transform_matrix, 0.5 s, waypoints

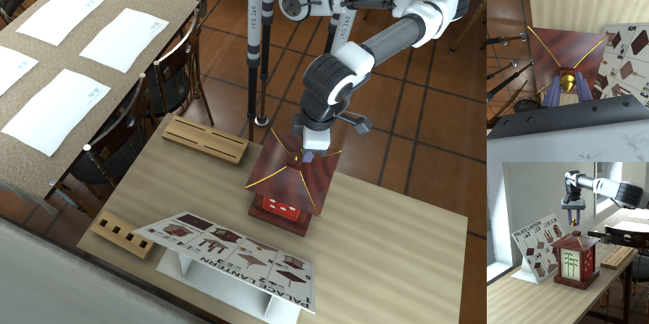R 698 80 331, 0 0 -100, 99 12 0, 28. Base. Camera 1076 29 929, -47 -13 -88, -21 98 -3
matrix: -0.123 0.992 0.002 0.698 0.992 0.123 0.001 0.080 0.001 0.002 -1.000 0.331; gripper: 0.028
base: 0.000 0.000 0.000

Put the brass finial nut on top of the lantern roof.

matrix: -0.204 0.979 -0.001 0.693 0.979 0.204 -0.003 0.062 -0.003 -0.002 -1.000 0.309; gripper: 0.001
